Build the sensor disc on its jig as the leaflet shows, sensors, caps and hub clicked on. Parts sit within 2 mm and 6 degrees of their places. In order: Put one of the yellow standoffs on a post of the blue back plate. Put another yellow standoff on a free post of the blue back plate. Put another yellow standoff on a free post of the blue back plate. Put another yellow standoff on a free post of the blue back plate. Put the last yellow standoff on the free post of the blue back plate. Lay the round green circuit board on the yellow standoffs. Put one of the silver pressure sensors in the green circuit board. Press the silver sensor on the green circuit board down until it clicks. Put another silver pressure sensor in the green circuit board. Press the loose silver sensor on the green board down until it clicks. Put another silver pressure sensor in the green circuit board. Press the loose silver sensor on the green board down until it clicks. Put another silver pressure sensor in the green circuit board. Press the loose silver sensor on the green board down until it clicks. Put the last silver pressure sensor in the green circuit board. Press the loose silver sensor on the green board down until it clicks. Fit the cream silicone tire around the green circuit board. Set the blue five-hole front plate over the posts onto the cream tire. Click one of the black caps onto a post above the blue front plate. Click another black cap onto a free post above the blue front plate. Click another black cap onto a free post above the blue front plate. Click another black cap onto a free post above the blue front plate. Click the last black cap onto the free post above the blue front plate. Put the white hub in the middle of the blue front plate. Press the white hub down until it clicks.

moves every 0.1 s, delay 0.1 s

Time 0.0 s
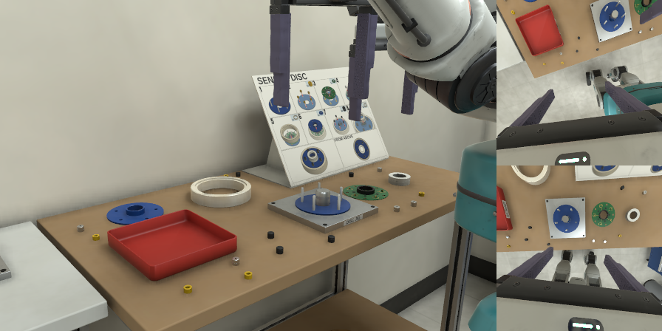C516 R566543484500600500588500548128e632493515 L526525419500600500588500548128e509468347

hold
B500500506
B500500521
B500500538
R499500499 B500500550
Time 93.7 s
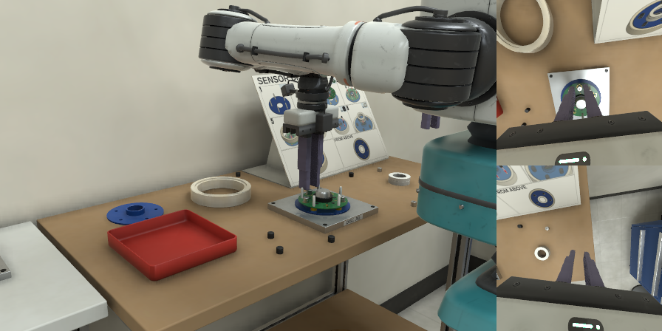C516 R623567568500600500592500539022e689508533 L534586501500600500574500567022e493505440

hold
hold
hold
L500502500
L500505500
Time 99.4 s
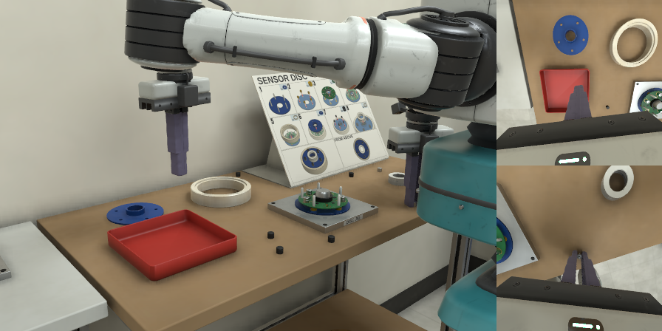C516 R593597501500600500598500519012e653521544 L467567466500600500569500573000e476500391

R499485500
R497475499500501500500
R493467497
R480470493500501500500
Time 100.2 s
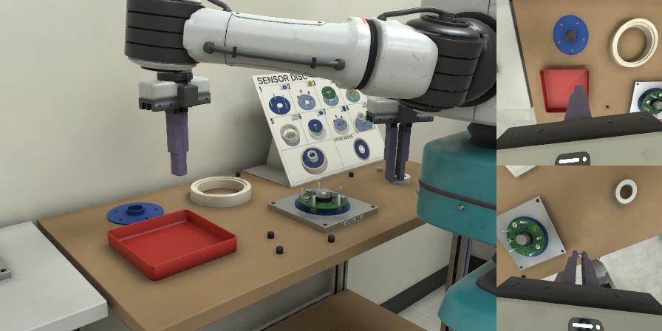C516 R576580495501600500599499514012e636513545 L467567466500600500568500573000e476500391

R449500483500504501500
R449500483500503501500
R450501483500503502500
R456503485500504502500
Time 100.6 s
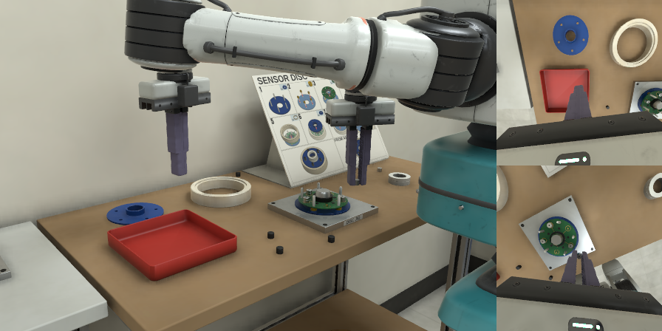C516 R557580489502600500600498509012e613513538 L467567466500600500569500573000e476500391

R465505488
R478505494500501501500
R490504498500501501500
R497503500
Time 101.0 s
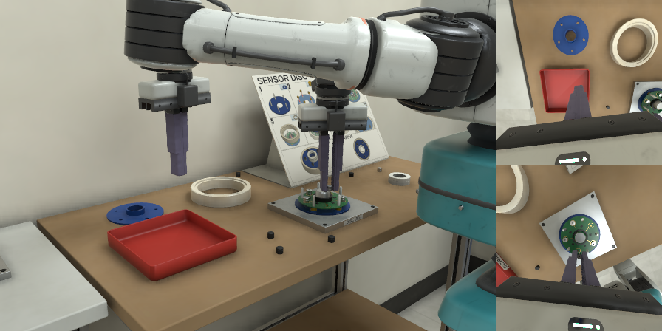C516 R541581483501600500600499505012e600514530 L467567466500600500568500573000e476500391

L500500500
hold
hold
R500502500
R500505500
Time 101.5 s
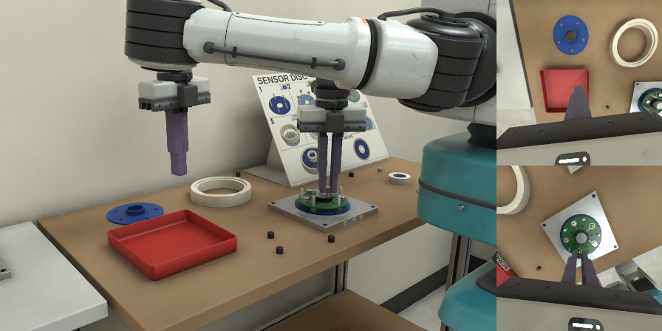C516 R541582483500600500600500505012e600514530 L467567466500600500569500573000e476500391

R500511500
R500517500
R500514500
R500508500
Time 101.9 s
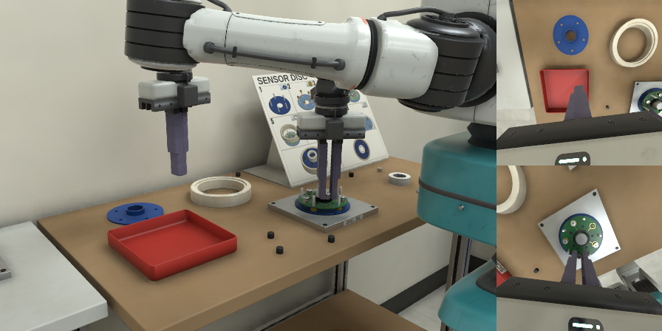C516 R541587483500600500600500505012e600517530 L467567466500600500568500573000e476500391

R500505500
R500505500
hold
hold
